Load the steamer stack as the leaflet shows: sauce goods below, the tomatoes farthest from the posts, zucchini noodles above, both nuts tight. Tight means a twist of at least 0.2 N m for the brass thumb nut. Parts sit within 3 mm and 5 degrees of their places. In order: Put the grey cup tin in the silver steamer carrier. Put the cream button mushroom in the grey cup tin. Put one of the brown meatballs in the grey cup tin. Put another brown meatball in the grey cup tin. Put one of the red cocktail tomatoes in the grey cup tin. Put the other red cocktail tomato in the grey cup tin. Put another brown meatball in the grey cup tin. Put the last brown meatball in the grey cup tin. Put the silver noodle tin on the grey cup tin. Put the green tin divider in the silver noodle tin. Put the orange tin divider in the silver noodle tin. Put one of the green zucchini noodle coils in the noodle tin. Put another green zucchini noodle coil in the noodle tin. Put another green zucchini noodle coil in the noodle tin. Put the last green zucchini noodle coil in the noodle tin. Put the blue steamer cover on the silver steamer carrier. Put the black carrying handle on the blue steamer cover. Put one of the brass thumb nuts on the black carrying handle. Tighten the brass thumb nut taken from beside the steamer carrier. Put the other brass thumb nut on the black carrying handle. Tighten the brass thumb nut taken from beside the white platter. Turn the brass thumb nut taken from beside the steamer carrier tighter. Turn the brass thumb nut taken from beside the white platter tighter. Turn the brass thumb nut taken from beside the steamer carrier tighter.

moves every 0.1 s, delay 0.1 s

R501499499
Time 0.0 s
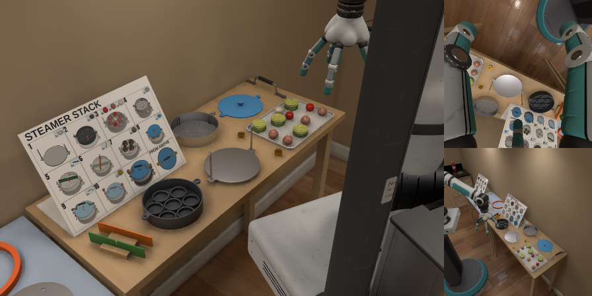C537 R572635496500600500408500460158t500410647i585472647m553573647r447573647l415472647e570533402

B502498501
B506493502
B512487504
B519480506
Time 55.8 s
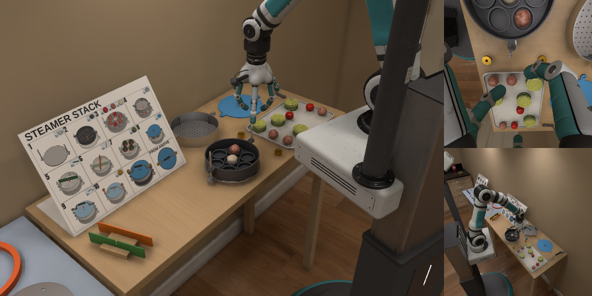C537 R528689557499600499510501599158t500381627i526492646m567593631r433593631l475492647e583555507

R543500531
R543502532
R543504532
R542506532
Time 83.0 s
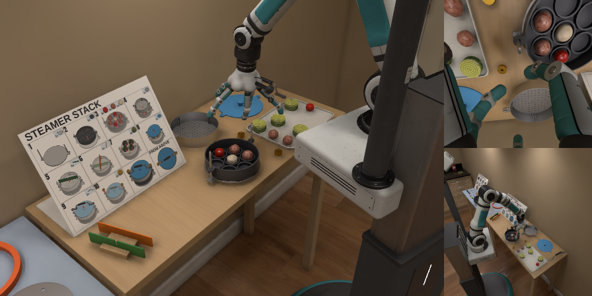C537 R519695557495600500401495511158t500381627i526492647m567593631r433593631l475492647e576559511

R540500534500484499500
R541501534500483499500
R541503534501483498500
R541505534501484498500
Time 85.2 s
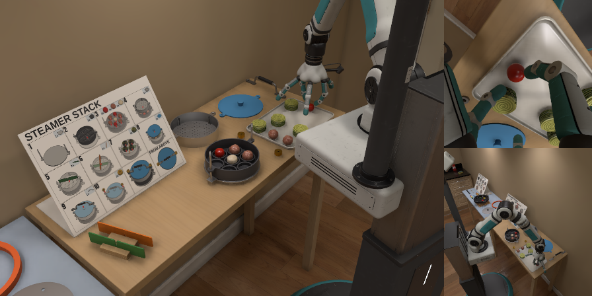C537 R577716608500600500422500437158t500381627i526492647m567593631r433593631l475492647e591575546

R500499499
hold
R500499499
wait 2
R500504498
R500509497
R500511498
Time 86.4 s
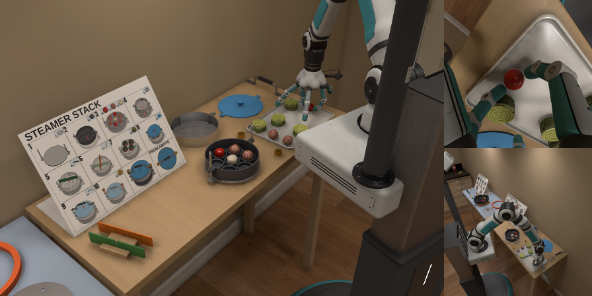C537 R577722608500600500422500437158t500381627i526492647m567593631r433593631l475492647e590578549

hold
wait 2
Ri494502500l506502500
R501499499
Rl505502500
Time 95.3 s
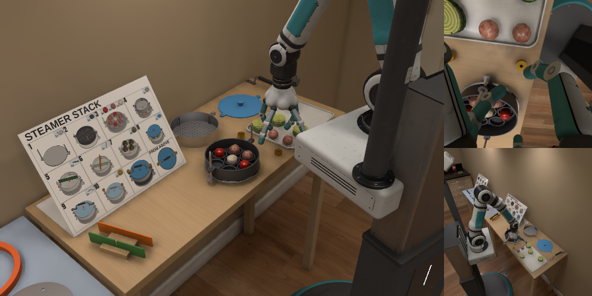C537 R545705547499600500497500400158t500381627i525492647m567593631r433593631l475492647e583556508

R521508520500514499500
R515512515501511500500
R508516508501508500500
R503519502500506499500
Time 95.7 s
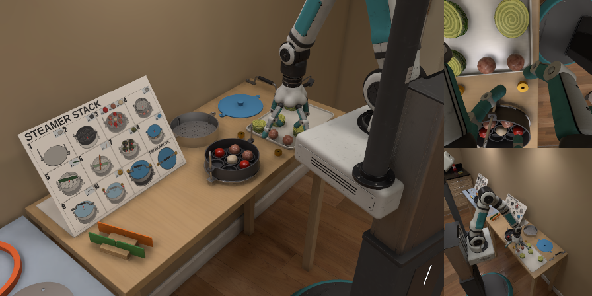C537 R552710554500600500479500402158t500381627i525492647m567593631r433593631l475492647e582558515

R501518500500504500500
R501513499501501500500
R502506499
hold
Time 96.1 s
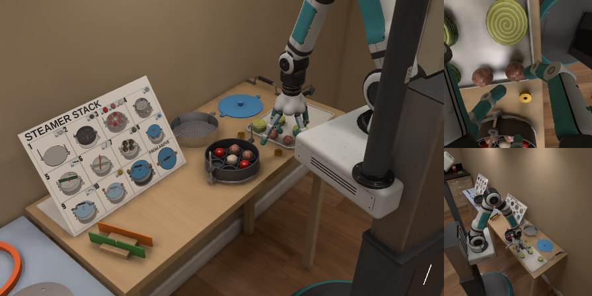C537 R552716554500600500476500403158t500381627i525492647m567593631r433593631l475492647e578561520

hold
hold
R501504499
R501509499
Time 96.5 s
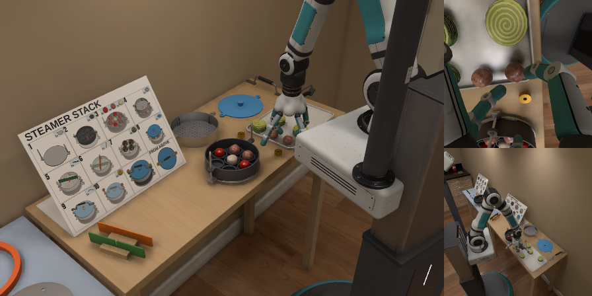C537 R552717554500600500477500403158t500381627i525492647m567593631r433593631l475492647e578562520

R501511500
R501511500
R501508499
R501505500
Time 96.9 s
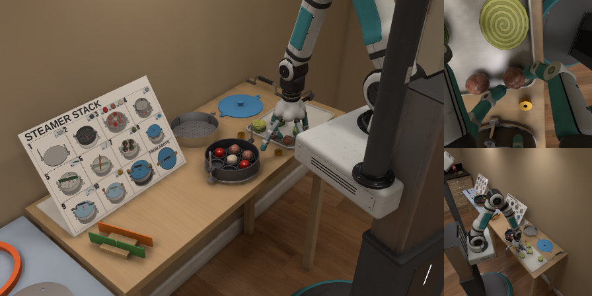C537 R552722554500600500477500403158t500381627i525492647m567593631r433593631l475492647e575564524

hold
hold
R501499499
hold
hold
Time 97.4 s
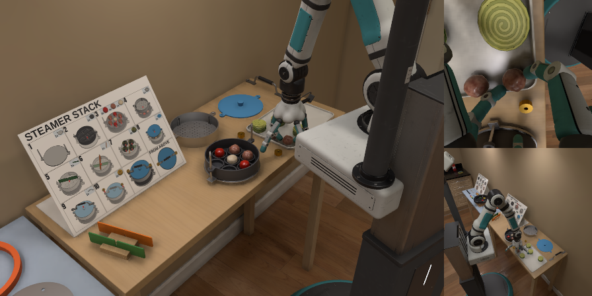C537 R552722554500600500477500403158t500381627i525492647m567593631r433593631l475492647e574565525

hold
Ri495502500l506502500
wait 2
Ri496501499l504501499
Ri494501498l506501498
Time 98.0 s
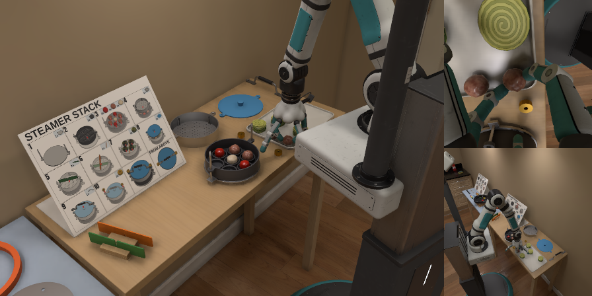C537 R552722554500600500477500403158t500381627i521494647m567593631r433593631l479493647e574565524

Ri491501497l508501497
Ri491501497l509502496
Ri490501497l511502496
Ri489500496l511502495
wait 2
R499491498
R496481496
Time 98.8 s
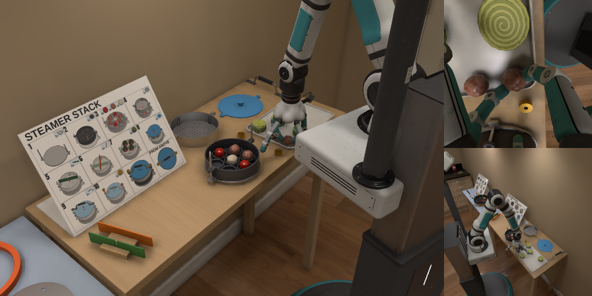C537 R551721554500600500477500403158t500381627i520493648m567593631r433593631l480494647e575564523

R492470491
R487464487
R483462485500501500500
R481463484
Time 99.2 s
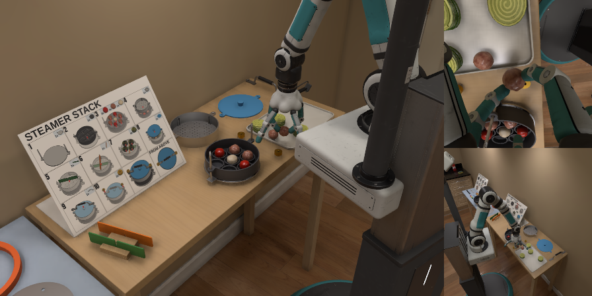C537 R546706549500600501476501403158t500381627i520493648m567593631r433593631l480494647e582557510

R479468481
R477474479
R474481477499501501500
R470487475
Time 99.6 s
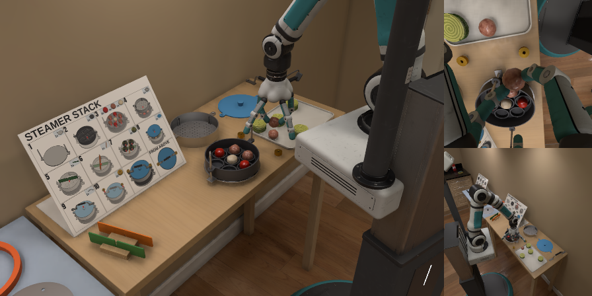C537 R535695540500600501475501403158t500381627i520493648m567593631r433593631l480494647e586553500

R467494472
R465499470
R465506470499501500500
R467512471
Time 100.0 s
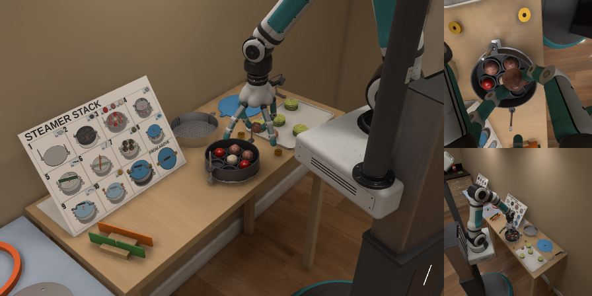C537 R519694527501600501474501403158t500381627i520493648m567593631r433593631l480494647e580555498

R471518475
R474523478
R479527481
R483528485
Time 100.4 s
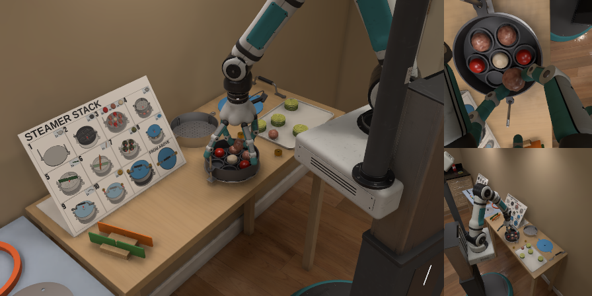C537 R508704516501600500474501403158t500381627i520493648m567593631r433593631l480494647e566560498

R487525489500501501500
R491521491
R495515494
R499510497
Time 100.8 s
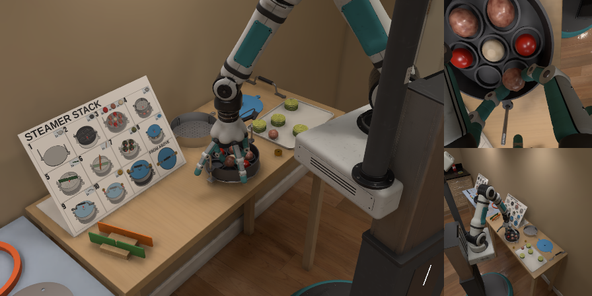C537 R503714512501600501473501404158t500381627i520493648m567593631r433593631l480494647e556565498

R500505499
R501501500
hold
hold
R501503499
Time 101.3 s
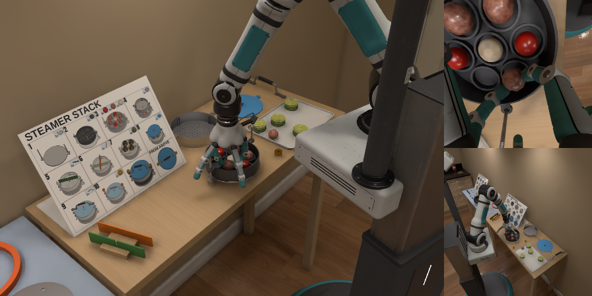C537 R502715512500600500473500404158t500381627i520493648m567593631r433593631l480494647e555566499

R501506499
R501506500
R501504500
R502502500
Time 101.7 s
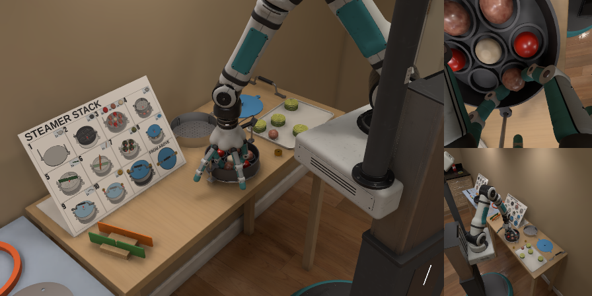C537 R502718512500600500473500404158t500381627i520493648m567593631r433593631l480494647e553568499

hold
hold
hold
Ri506498500l494498500
hold
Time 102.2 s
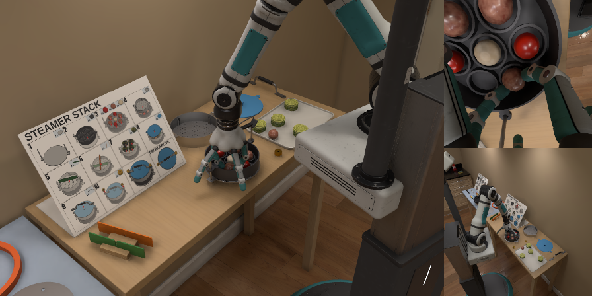C537 R502718512500600500473500404158t500381627i520493648m567593631r433593631l480494647e553568499

hold
Ri504499500m502502498
Ri501500500l499499500
Ri500501499
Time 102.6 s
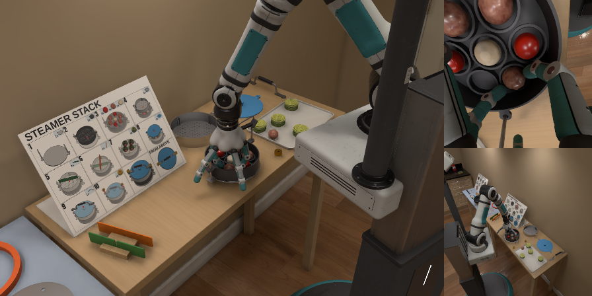C537 R502718512500600500473500404158t500381627i525492647m569594630r433593631l475492647e553568499

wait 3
R501493500
R501485500
R502476499500504500500
R502469499500508500500
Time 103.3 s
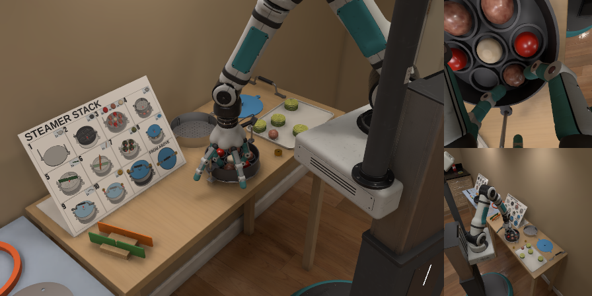C537 R502714512500600500472500404158t500381627i525492646m569594630r433593631l474492647e557565498

R501465500500512500500
R502464501500514500500
R504469505500514500500
R508477510499513500500
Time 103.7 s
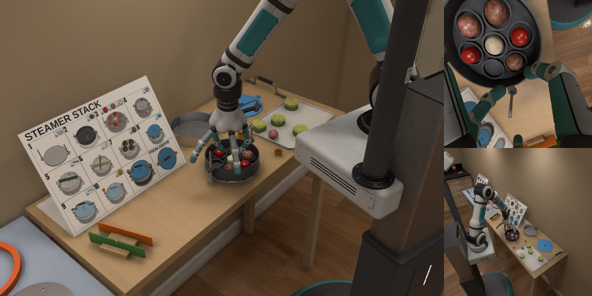C537 R503699512500600501455500411158t500381627i525492646m569594630r433593631l474492647e568558496

R513486518499514500500
R518494525500516500500
R520498528500517500500
R521499528500517500500
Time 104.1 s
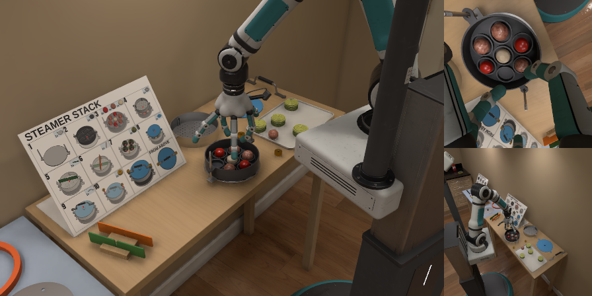C537 R509694521500600500436500423158t500381627i525492646m569594630r433593631l474492647e574556498

R521499528501517500500
R521499528501518499500
R521499528500518499500
R520500528500518500500
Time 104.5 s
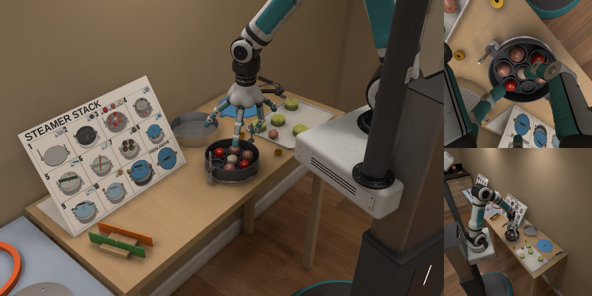C537 R517694534500600500417500444158t500381627i525492646m569594630r433593631l474492647e578556501

R520501527501518500500
R521502527501518500500
R520508527500517500500
R519514526500517500500
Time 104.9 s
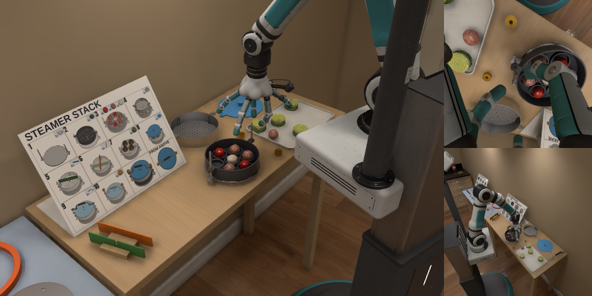C537 R526695546499600500405499468158t500381627i525492646m569594630r433593631l474492647e579556506

R518519525501518499500
R518522525501518499500
R518524524501517500500
R518523523501515500500
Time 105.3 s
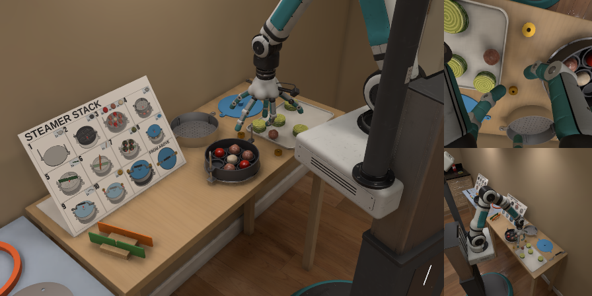C537 R533705557500600500400500495158t500381627i525492646m569594630r433593631l474492647e575561516

R515521519500511500500
R512518514500507500500
R508514508501504500500
R504510504
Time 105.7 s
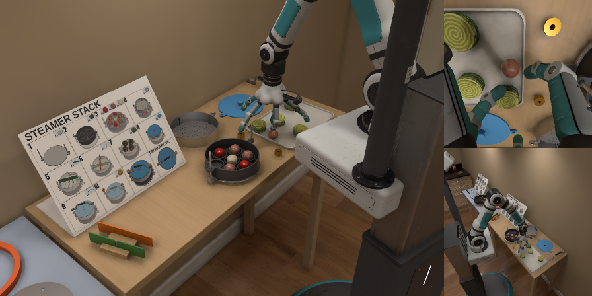C537 R539714565500600499401500510158t500381627i525492646m569594630r433593631l474492647e573565524

R502505501
hold
hold
R501504499
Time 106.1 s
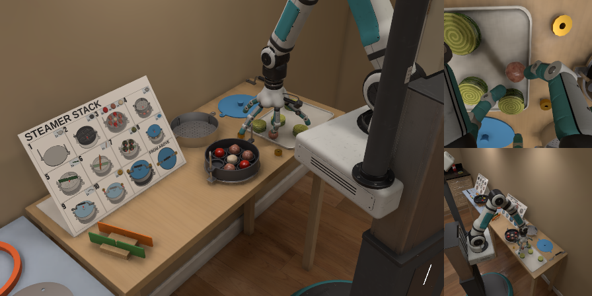C537 R539716566500600500401500511158t500381627i525492646m569594630r433593631l474492647e572566525

R501509498
R501512498
R500511499
R501508499
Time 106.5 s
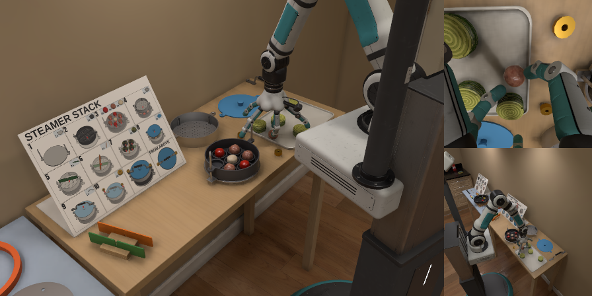C537 R539720565500600500401500511158t500381627i525492646m569594630r433593631l474492647e570569528

R502505499
hold
R501500500
hold
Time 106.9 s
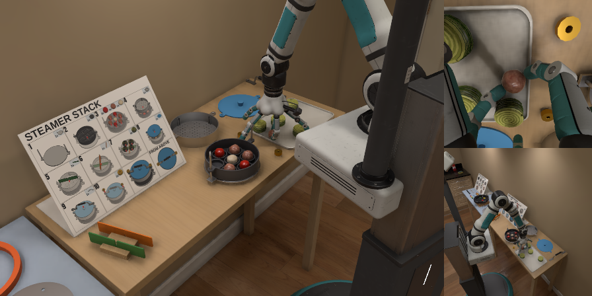C537 R539723565500600500401500511158t500381627i525492646m569594630r433593631l474492647e569569529

hold
Ri494502500l506502500
hold
hold
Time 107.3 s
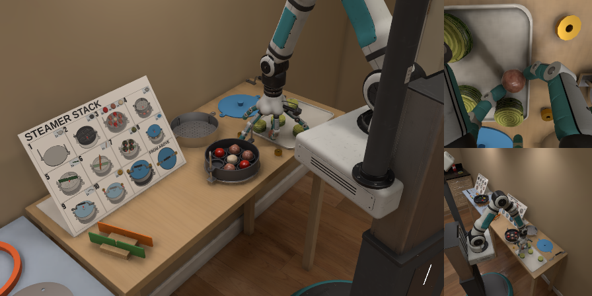C537 R539723565500600500401500511158t500381627i522493647m569594630r433593631l478493647e569569529

Rl504501499
Ri495501499l506501498
Ri493501498l508501497
Ri491501497l510502496
Ri489501496l511501495
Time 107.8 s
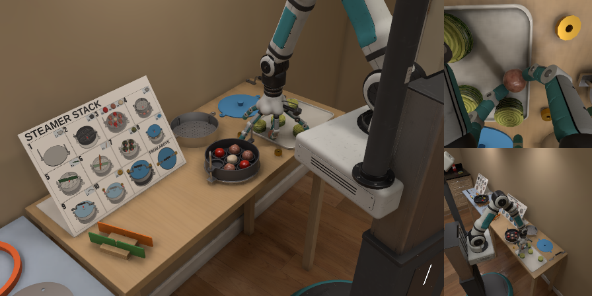C537 R539722565500600500401500511158t500381627i521494648m569594630r433593631l479494647e569569529

Rl511501495
Ri488500495l512501495
hold
hold
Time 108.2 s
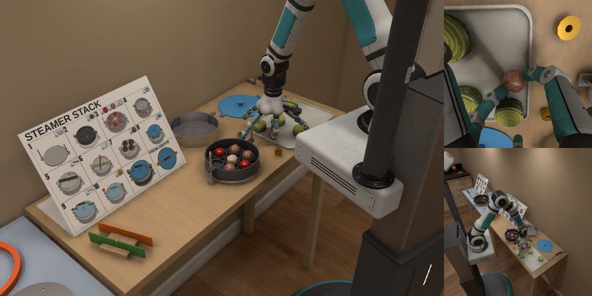C537 R539722565500600500401500511158t500381627i520494648m569594630r433593631l479494647e569569529

R500491498
R497480496
R493469492500498500500
R490462489500496500500
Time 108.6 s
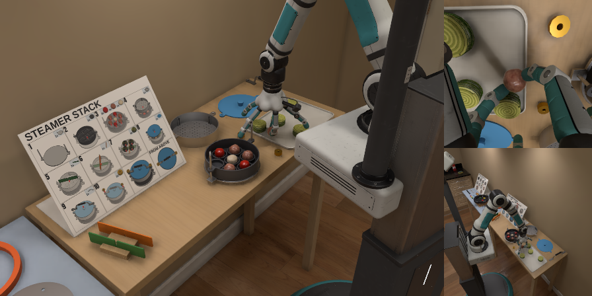C537 R537715563500600500400500510158t500381627i520493648m569594630r433593631l479494647e572565523

R487458487500494500500
R485457485499493500500
R482461483499493500500
R480466481500493500500
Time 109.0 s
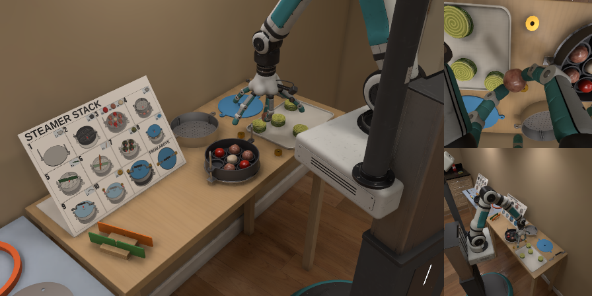C537 R530697557500600500400500500158t500381627i520493648m569594630r433593631l479494647e579558510

R478472479500493500500
R475479477499494501500
R472487474499494501500
R471493472499493500500
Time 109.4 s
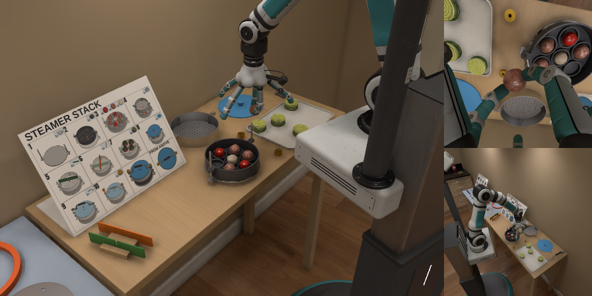C537 R518688546500600500401500490158t500381627i520493648m569594630r433593631l479494647e580556503

R469500471500492500500
R469507471500493501500
R471514473499493501500
R474520476499493501500
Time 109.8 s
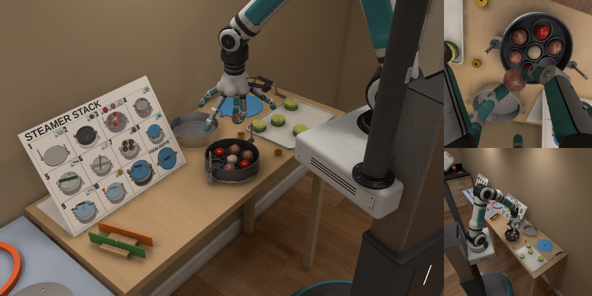C537 R504691534500600500402500479158t500381627i520493648m569594630r433593631l479494647e572558502

R477526479500494500500
R481531481500494500500
R484532484499495501500
R488530487499496501500
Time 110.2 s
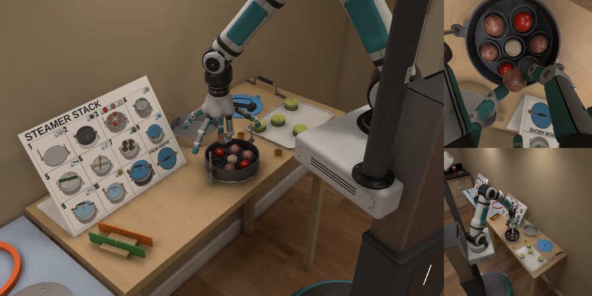C537 R495704525501600500405501470158t500381627i520493648m569594630r433593631l479494647e558565503

R491525490500497501500
R494521492500498501500
R496515495
R499510498
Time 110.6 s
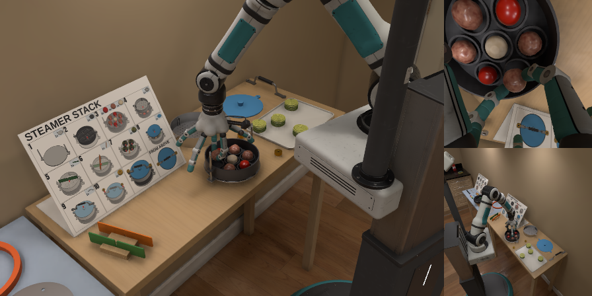C537 R491714522500600500406500467158t500381627i520493648m569594630r433593631l479494647e551570503

R501505499
hold
hold
hold
R502503500
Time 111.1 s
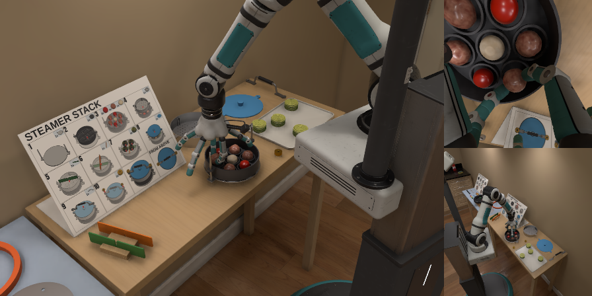C537 R491715522500600500406500467158t500381627i520493648m569594630r433593631l479494647e550571503

R502506500
R501506500
R501504500
R502502500
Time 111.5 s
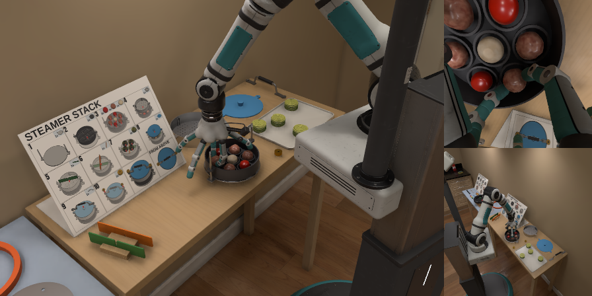C537 R491718522500600500406500467158t500381627i520493648m569594630r433593631l479494647e548572504

hold
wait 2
Ri506498500l494498500
hold
hold
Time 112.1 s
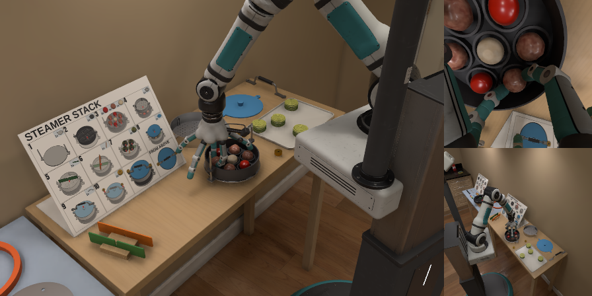C537 R491719522500600500406500467158t500381627i522493647m569594630r433593631l478493647e548573504

Ri504499500l496499500
Ri501500499l499500499
Ri499500499l501500499
hold
Rl501500500
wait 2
R501492500
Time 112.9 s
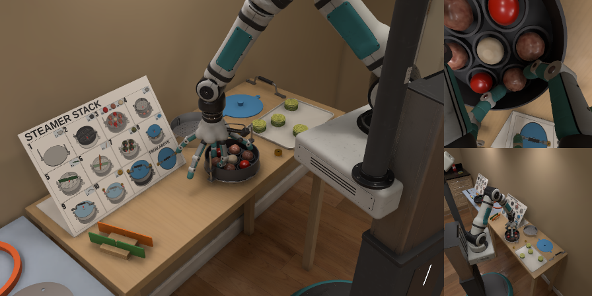C537 R491718522500600500406500467158t500381627i525491647m569594630r433593631l475492646e548573504

R501485500
R502481499
R502481499
R501487500
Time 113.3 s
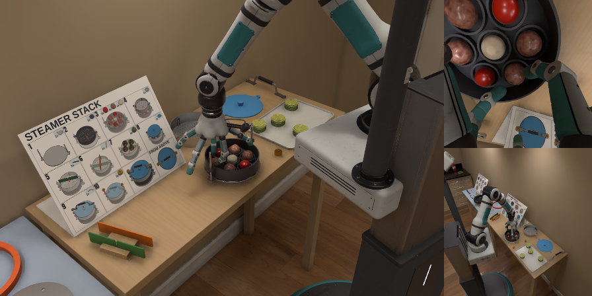C537 R491712522500600500406500467158t500381627i525491647m569594630r433593631l475492646e552569503

hold
hold
hold
R500491503t500517514i529491506m487483514r511485513l471490506
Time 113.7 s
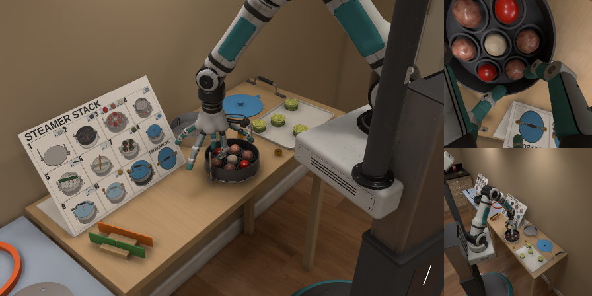C537 R491711522500600500406500467158t500381627i525491647m569594630r433593631l475492646e553568503

R499482507500499500500t500520514i561481498m489486511r509487510l440480499
R498474511500498500500t500513509i563480494m493491507r506492507l438480494
R496468514500498500500t500500499i550484485m501502498r499502498l449484485
R494463518500497500500t500493495i530490485m505506494r496506494l470490485
